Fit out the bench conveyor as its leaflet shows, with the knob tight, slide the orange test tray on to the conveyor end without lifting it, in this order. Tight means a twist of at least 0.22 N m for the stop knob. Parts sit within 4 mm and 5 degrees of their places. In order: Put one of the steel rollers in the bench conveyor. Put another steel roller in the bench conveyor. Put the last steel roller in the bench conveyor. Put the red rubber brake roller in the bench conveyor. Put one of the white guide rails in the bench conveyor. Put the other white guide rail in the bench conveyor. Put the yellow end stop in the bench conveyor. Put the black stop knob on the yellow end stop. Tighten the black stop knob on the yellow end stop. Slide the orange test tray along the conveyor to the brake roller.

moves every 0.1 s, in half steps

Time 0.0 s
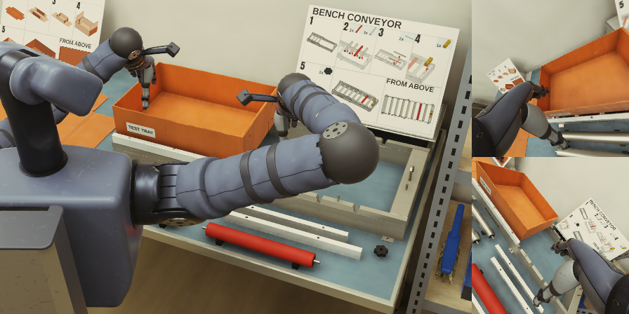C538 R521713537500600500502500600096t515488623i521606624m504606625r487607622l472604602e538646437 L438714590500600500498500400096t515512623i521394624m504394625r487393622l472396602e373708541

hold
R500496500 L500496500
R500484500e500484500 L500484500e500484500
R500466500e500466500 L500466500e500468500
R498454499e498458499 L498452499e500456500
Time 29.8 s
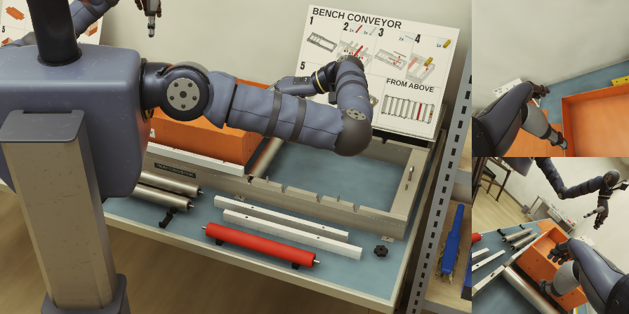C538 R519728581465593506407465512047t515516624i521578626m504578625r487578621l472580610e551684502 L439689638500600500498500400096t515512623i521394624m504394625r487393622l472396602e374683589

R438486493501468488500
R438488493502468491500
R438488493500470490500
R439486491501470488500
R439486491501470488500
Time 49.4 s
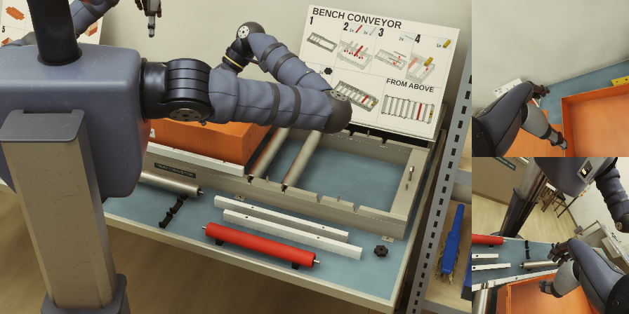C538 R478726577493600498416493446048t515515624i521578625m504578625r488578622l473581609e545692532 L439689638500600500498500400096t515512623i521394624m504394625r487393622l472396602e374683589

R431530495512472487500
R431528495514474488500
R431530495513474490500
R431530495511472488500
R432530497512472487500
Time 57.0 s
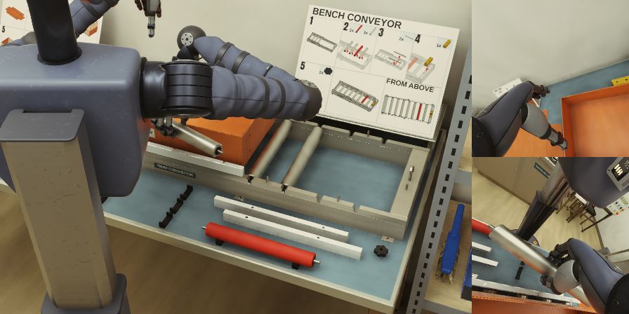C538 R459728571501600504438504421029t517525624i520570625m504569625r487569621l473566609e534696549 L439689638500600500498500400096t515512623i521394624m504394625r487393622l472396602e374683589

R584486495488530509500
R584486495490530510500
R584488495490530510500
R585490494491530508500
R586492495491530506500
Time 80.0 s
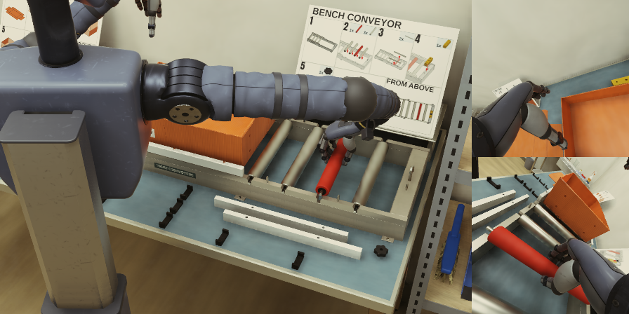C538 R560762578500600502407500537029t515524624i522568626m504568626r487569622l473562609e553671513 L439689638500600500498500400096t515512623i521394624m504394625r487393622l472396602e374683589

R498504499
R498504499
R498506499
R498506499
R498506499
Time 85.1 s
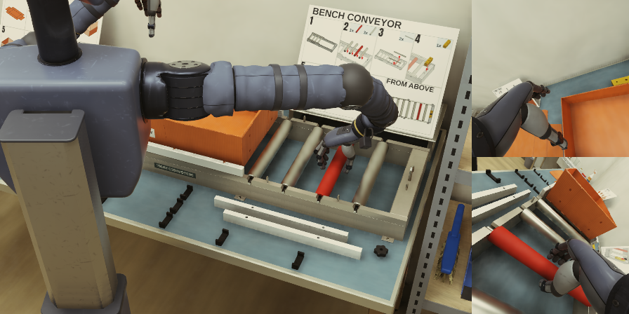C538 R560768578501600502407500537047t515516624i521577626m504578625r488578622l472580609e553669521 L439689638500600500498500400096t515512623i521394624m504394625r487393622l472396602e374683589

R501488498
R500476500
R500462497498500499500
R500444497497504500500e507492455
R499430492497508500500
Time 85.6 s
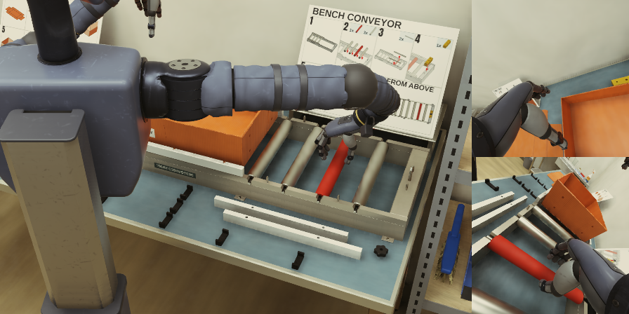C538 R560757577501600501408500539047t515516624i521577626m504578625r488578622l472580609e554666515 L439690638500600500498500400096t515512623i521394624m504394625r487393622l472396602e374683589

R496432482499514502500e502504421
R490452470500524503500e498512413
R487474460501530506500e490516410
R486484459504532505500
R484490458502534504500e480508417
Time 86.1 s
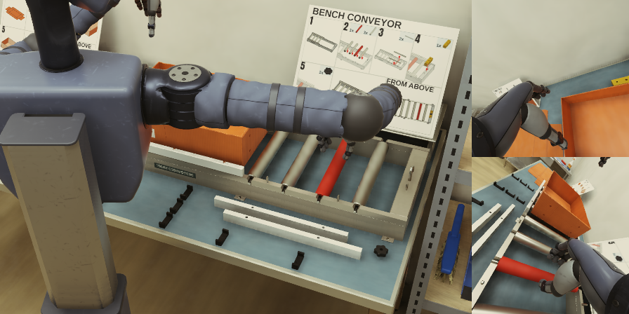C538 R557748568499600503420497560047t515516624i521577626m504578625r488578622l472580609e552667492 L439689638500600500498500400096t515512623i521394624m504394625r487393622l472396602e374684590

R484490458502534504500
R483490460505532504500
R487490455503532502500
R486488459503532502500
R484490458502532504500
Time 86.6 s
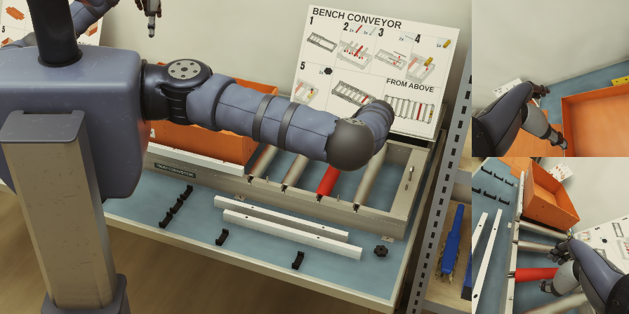C538 R553745557497600506443493582047t515516624i521577626m504578625r488578622l472580609e545668471 L439689638500600500498500400096t515512623i521394624m504394625r487393622l472396602e374683589

R481494458502534504500
R478500459503534502500
R474504461506532502500
R470510463507532500500
R465514464504532501500
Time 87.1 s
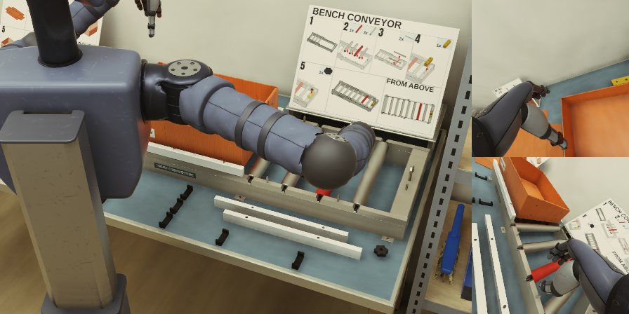C538 R546746546498599511472488595047t515516624i521577626m504578625r488578622l472580609e534664454 L439689638500600500498500400096t515512623i521394624m504394625r487393622l472396602e374683589

R465514464504532501500
R465516464506532499500
R465516464506534499500
R465514464506534502500
R466514465506532502500
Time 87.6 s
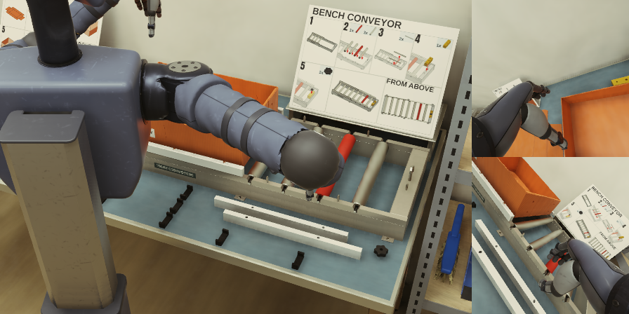C538 R537750537502599517503483599047t515516624i521577626m504578625r488578622l472580609e525656446 L439689638500600500498500400096t515512623i521394624m504394625r487393622l472396602e374683589

R465516466504532501500
R465516466504532501500
R470518470504528501500e510478513
R480520480503522500500
R485522486501514498500e523502522
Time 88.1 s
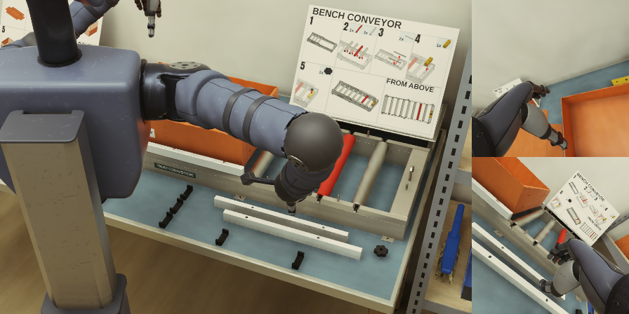C538 R529755529506598519528480594047t515516624i521577626m504578625r488578622l472580609e527649448 L439689638500600500498500400096t515512623i521394624m504394625r487393622l472396602e374683589

R491522488501512498500e542496544
R492522491500512500500e589478612
R490530493500510500500e616490678
R488542499500510500500e600528683
R490540500500508500500e558548632
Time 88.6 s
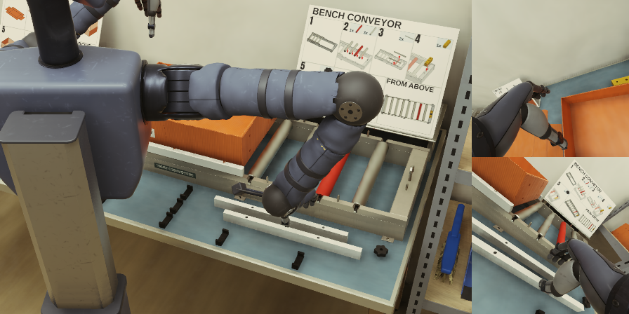C538 R527763527508598520537479590047t515516624i521577626m504578625r488578622l472580609e548650480 L439689639500600500498500400096t515512623i521394624m504394625r487393622l472396602e374683589

R492530497500506500500e530542580
R494516495
hold
hold
hold
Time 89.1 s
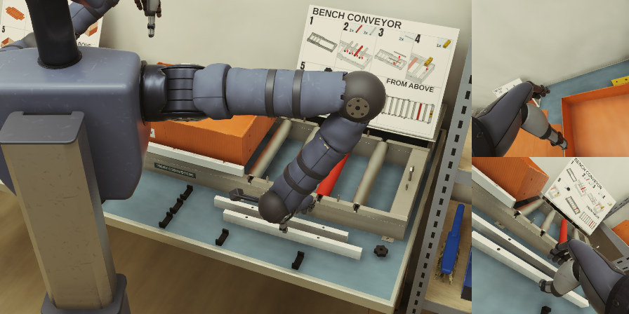C538 R526766527509598520539479590047t515516624i521577626m504578625r488578622l472580609e552656491 L439689638500600500498500400096t515512623i521394624m504394625r487393622l472396602e374683589

hold
hold
hold
R498500499t500505500i500494500m500495500r500495500l500496500
R500506500t500511500i500489500m500488500r500489500l500489500e504508515
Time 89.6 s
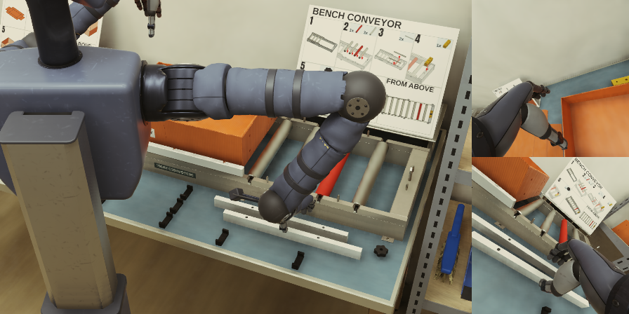C538 R526766527509598520539479590041t515518624i521574626m504575625r488575622l472578609e552656491 L439689638500600500498500400096t515512623i521394624m504394625r487393622l472396602e374683589

R500510500t500507499i500496499m500499500r500494500l500494500
R500512500t500501500i500497500m500499500l500499500
R499510502t500503500i500497500m500496500r500497500l500497500
R499510502t500502500m500495500e504514521
R500510500t500504500m500495500
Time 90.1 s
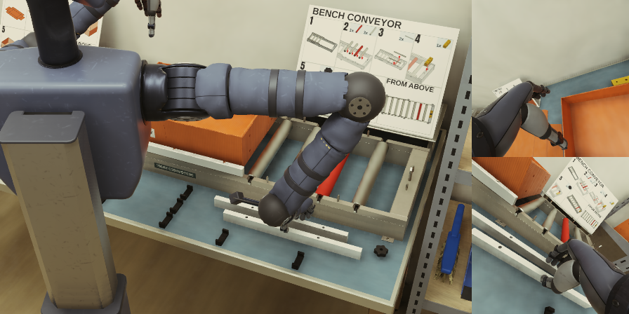C538 R526769527509598520539479590027t516525624i521567626m504568625r488567622l472569609e553659496 L439689638500600500498500400096t515512623i521394624m504394625r487393622l472396602e374683589

R500512500t501514497i500491498m500497499
R500512500t500503500i500498500m500499500
R500510500t499498500i500502500
R498510499
R497512500t499497501
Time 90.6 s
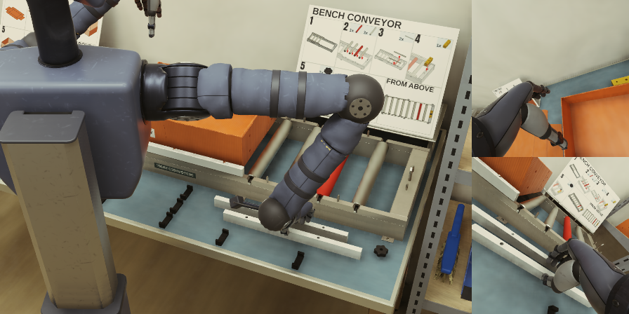C538 R526772527508598520539479590023t515528624i521566625m504567625r488567622l472569609e554663500 L439689638500600500498500400096t515512623i521394624m504394625r487393622l472396602e374683589

R499512502
R500510500
R501510498
R500510500
R497512500
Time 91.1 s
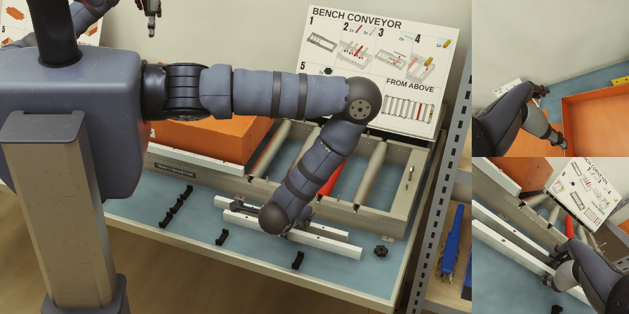C538 R526775527508598520539479590024t515528625i521566625m504567625r488567622l472569609e554667505 L439689638500600500498500400096t515512623i521394624m504394625r487393622l472396602e374683589

R500512500
R500510500
hold
hold
Rt500502500i500499500m500499500r500498500l500498500
Rt500506500i500496500m500496500r500495500l500494500
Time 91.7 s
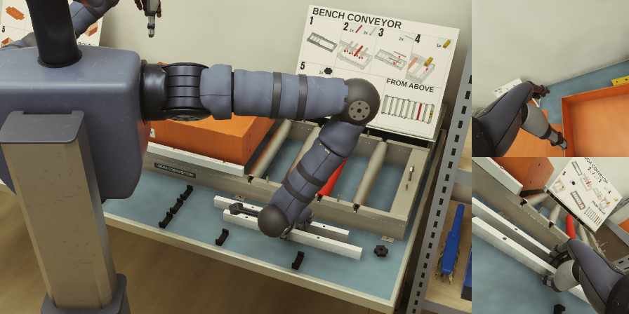C538 R526777527509598520539478590023t515528625i521566625m504567625r488567622l472569609e554669507 L439689638500600500498500400096t515512623i521394624m504394625r487393622l472396602e374683589

Rr500495500
Rt500505500i500496500m500495500r500495500l500494500
Rt500499500i500496500m500496500r500495500l500494500
R500500500i500496500m500496500r500495500l500494500
Ri500495500m500495500r500500499l500494500
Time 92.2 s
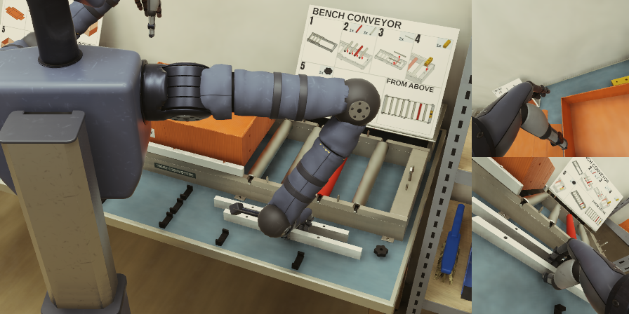C538 R526777527509598520539479590014t515531625i521560625m504560625r487559622l472559610e554669507 L439689638500600500498500400096t515512623i521394624m504394625r487393622l472396602e374683589

Ri500495500m500495500r500502500l500494500
Ri500495500m500495500r500502500
Rt501514496i500495498m500498499r500499500l500500499
Rt504531488i499487494m500495497r500496499
Rt506544476i499480489m501491494r501494498
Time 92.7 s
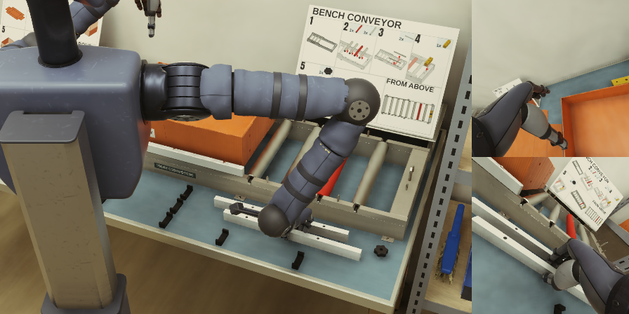C538 R526777527509598519539479590009t515533624i521557625m504557625r487559621l472555609e554669507 L439689638500600500498500400096t515512623i521394624m504394625r487393622l472396602e374683589

Rt506542476i499477488m501488493r501495498
Rt505541477i499474487m501486493r501495498l500499501
R500496500r500496499
R500490500r500497499
R500482500l501498499
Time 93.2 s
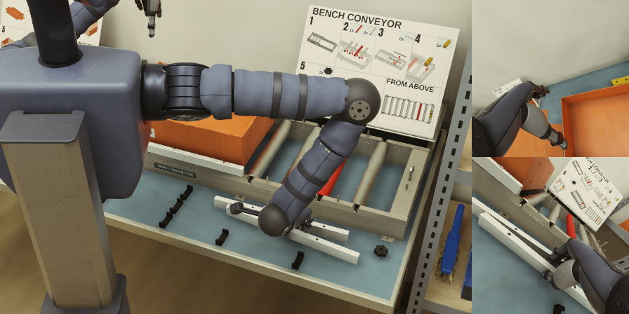C538 R526776527508598519539479590007t517535624i522558625m505557625r488557621l472554610e554668506 L439689638500600500498500400096t515512623i521394624m504394625r487393622l472396602e374683589

R503474500e501468476
R504464498e499456474
R504456498500500500500e496448475
R509450502e495438474 Le502506501
R514442505e490428477
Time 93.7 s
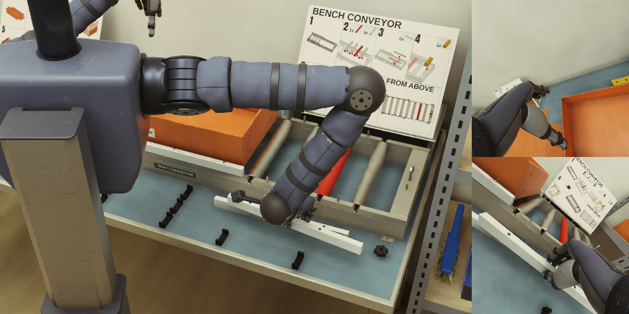C538 R527767527509598519539479589007t517535624i522558625m505557625r488557621l473553609e554657499 L439689638500600500498500400096t515512623i521394624m504394625r487393622l472396602e374682589

R524428511
R534426518500500500500
R536438525
R538446533
R537464550
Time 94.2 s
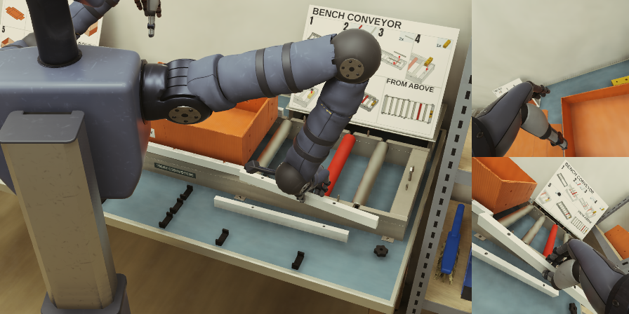C538 R536750533508598519539480590007t517535624i522558625m505557625r488557621l473553609e547633491 L439689638500600500498500400096t515512623i521394624m504394625r487393622l472396602e374683589

R535482566t502540478r500497499
R533492572
R532496574
R529496572
R530494570
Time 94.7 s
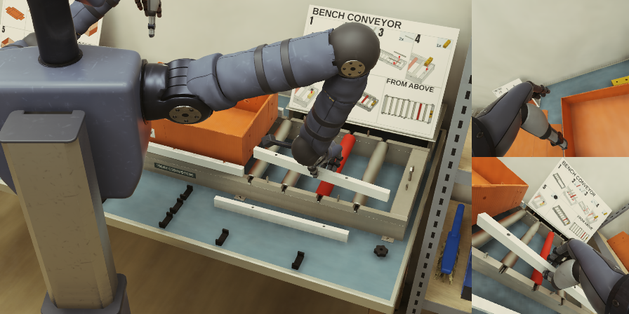C538 R545747552508598519539480590007t516535624i522558625m505557625r488557621l473553609e547632492 L439689638500600500498500400096t515512623i521394624m504394625r487393622l472396602e374683589

R531494571
R531496571
R531498571
R531498571
R531496571
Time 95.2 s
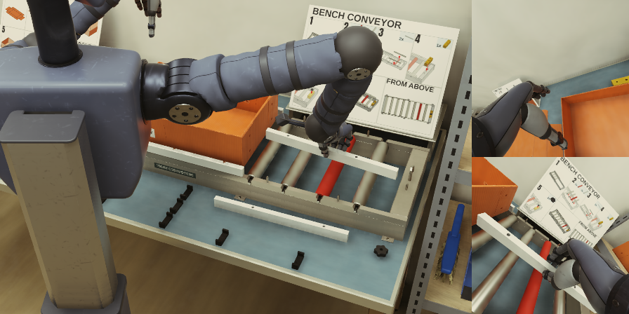C538 R554747572508598519539480590007t516535624i522558625m505557625r488557621l473553609e549638498 L439689638500600500498500400096t515512623i521394624m504394625r487393622l472396602e374683589

R530492570
R529494567e507514538
R529496564e504506548
R530496563
R528492566
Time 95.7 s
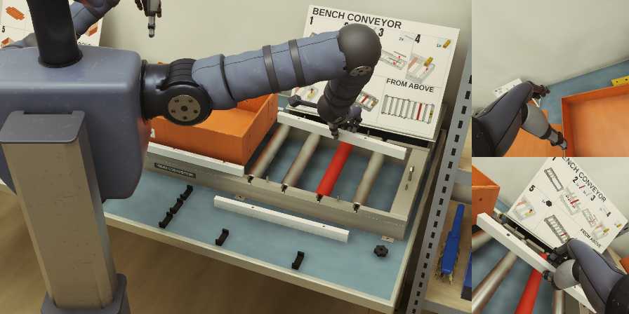C538 R562746590508598518539480590007t516535624i522558625m505557625r488557621l473553609e551641510 L439689638500600500498500400096t515512623i521394624m504394625r487393622l472396602e374683589

R527492568
R527496568
R523498565
R515502559
R507508553e489510557
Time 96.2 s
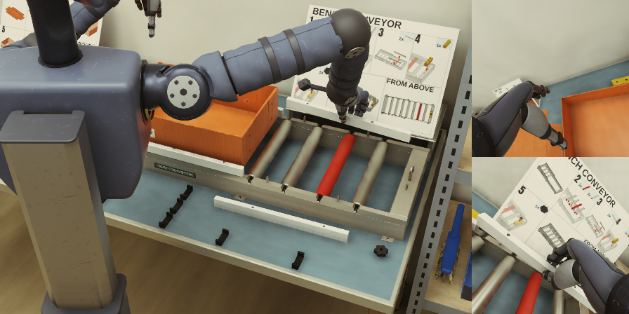C538 R569746608508598518539480590007t516535624i522558625m505557625r488557621l473553609e549642527 L439689638500600500498500400096t515512623i521394624m504394625r487393622l472396602e374683589

R502512544501498498500e489512552
R499514532t501540478r501496499
R498518519e494516528
R499516512
R498512506
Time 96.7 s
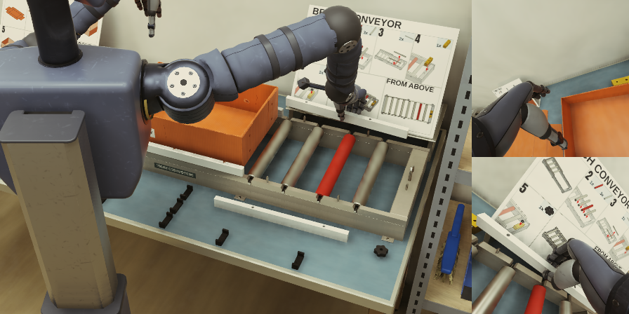C538 R569751616508598519538480590007t516535624i522558625m505557625r488557621l473553609e547646537 L439689638500600500498500400096t515512623i521394624m504394625r487393622l472396602e374683589

R499508502e497504510
hold
hold
hold
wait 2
R500498500i498473486r500495498l501499500
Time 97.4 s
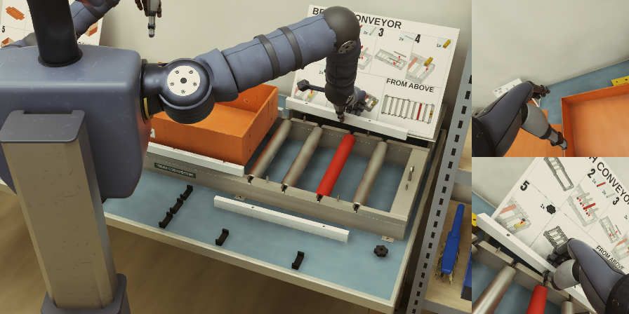C538 R569752616508598519538479590007t516535624i522558625m505557625r488557621l473553609e547646539 L439689638500600500498500400096t515512623i521394624m504394625r487393622l472396602e374683589

hold
hold
hold
hold
R498500499499498502500
R498502499497496500500e498500506
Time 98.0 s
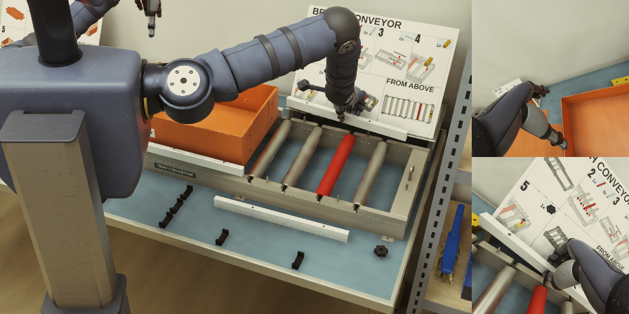C538 R569752616508598519538480590007t515535624i520558625m505557625r488556621l474552609e547647538 L439689638500600500498500400096t515512623i521394624m504394625r487393622l472396602e374683589

R500502500497496500500
R500502500497496500500e498502506
R500504500497496500500t501539479
R500504500497494500500
R500502500497494500500e500502503
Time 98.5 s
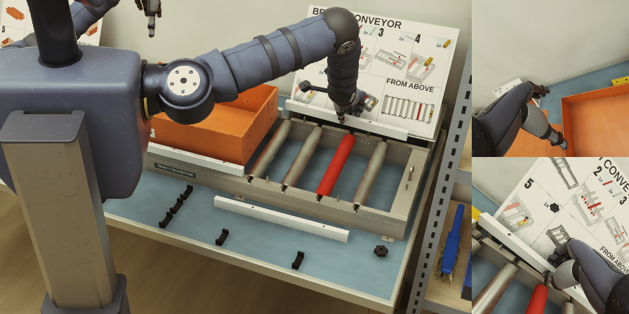C538 R569753616507598516534483592007t515535624i520558625m505557625r488556621l474552609e547647539 L439689638500600500498500400096t515512623i521394624m504394625r487393622l472396602e374683589

R500500500
R497500500497498500500
hold
hold
hold
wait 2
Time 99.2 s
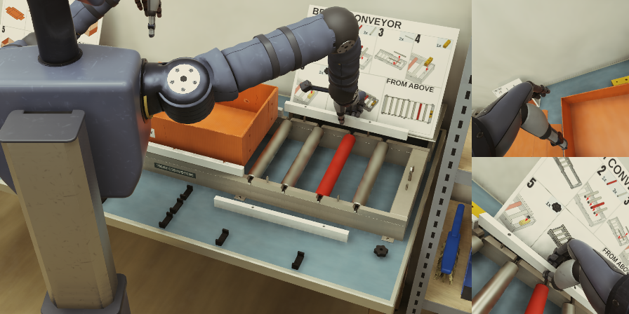C538 R569754616506599515532484593007t515535624i520558625m505557625r488556621l474552609e546647540 L439689638500600500498500400096t515512623i521394624m504394625r487393622l472396602e374683589

hold
R498500499501498498500
hold
R498500499500498500500l499500500
hold
R500500500498498499500
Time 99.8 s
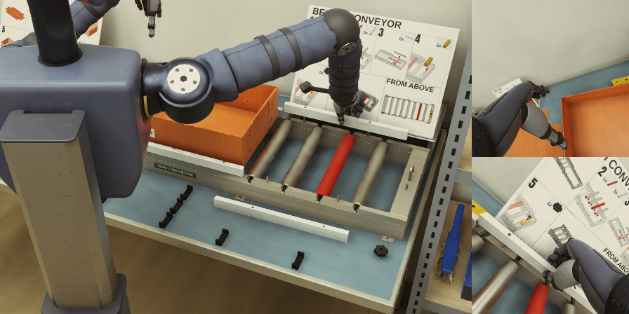C538 R569754616506599515531484594007t515535624i520558625m505557625r488556621l473552609e547648539 L439689638500600500498500400096t515512623i521394624m504394625r487393622l472396602e374683589

R500500500
R500502500
R498504499
R500504497
R500504500
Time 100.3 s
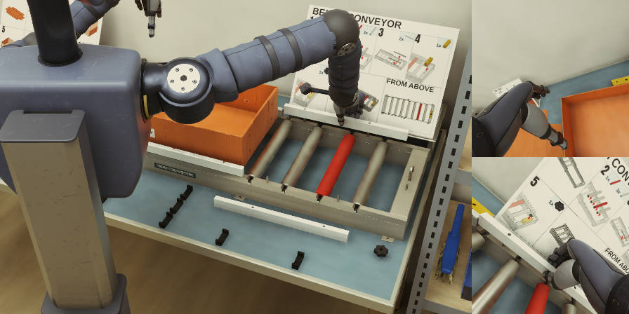C538 R569755616507599514530484594007t515535624i520558625m505557625r488556621l473552609e547649540 L439689638500600500498500400096t515512623i521394624m504394625r487393622l472396602e374683589

R500504500
R498504499
R498504499
hold
R501502498
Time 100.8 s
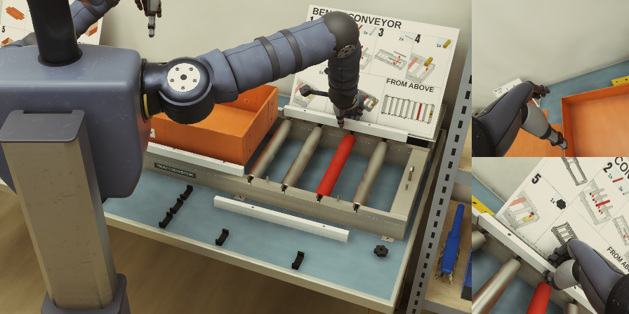C538 R569756616507599514530484594007t515535624i520558625m505557625r488556621l473552609e547650540 L439689638500600500498500400096t515512623i521394624m504394625r487393622l472396602e374683589

R501504498
Rt500539480
R500502500
R500502500
hold
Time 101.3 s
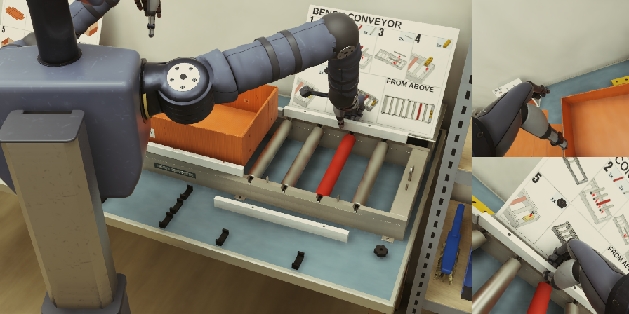C538 R569757616507599515530484594007t515534624i520557625m505556625r488556621l473552609e547650540 L439689638500600500498500400096t515512623i521394624m504394625r487393622l472396602e374683589

hold
Rt500534483i500477489m500490495r501497499l500501500
R500500497t499515495i500490496m500496498r500499500
Rt500499500i500501500m500501500r500501500
R498500496t500498500i500502500m500502500r500502500l500501500
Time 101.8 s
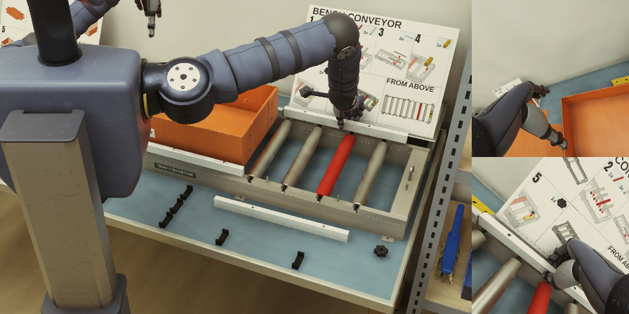C538 R569757616507599515530484594009t515533624i520558625m504557625r488556621l473553609e547650540 L439689638500600500498500400096t515512623i521394624m504394625r487393622l472396602e374683589

Rt500497500i500503500m500503500r500503500l500503500
R498498499t500497500i500503500m500504500r500504500l500504500
Rt500497500i500503500m500504500r500505500l498511500
Rt500499500i501502500m500504500l499510501
Rm500504500
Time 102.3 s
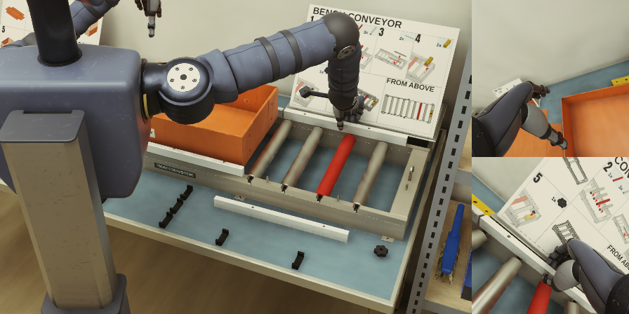C538 R569757616507599514530484594018t515530624i520564626m504562625r488562621l472563609e547650540 L439689638500600500498500400096t515512623i521394624m504394625r487393622l472396602e374683589

Rt500501500
hold
Rm499502501
R500498500
R500492500
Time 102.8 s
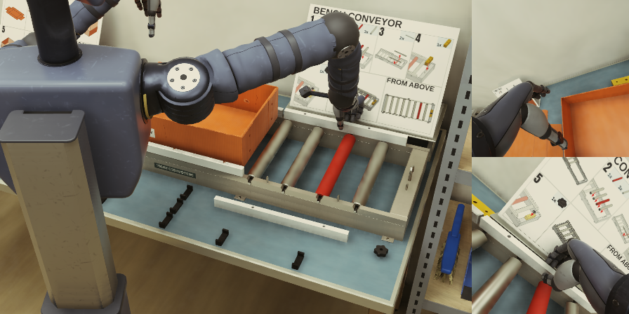C538 R569757616507599514530484594019t515530624i521564626m504565625r488563621l472565610e547650540 L439689638500600500498500400096t515512623i521394624m504394625r487393622l472396602e374683589

R500486497502500501500m500500501
R498476493500500503500i500499500m500498500
R495468486498498503500
R488462479498490503500
R484462468496484502500
